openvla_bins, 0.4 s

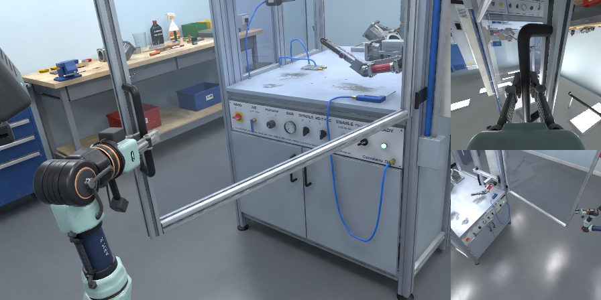R -156 -25 833, 36 -32 88, -93 -3 37, 15. Base. Camera 1437, -12 -92 -38

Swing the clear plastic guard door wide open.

177 144 74 128 129 129 3 128 128 128
